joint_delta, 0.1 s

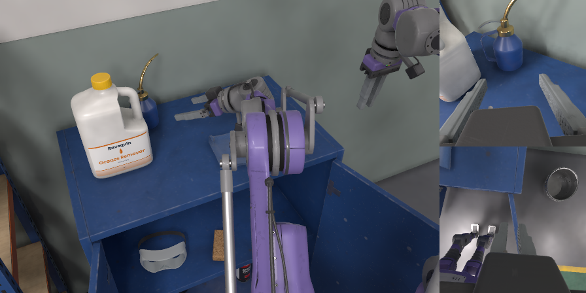R joints 18 -1 94 4 78 -19, 423 -302 1102, 14 1 -99, 1 -100 -1, 14. L joints -24 45 116 -63 63 80, 728 54 1000, 71 55 -45, 61 -79 0, 80. Torso joints 330. Camera -190 335 1680, 70 -29 -65, -40 -92 -3

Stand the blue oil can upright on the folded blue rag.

L535546458505486493500
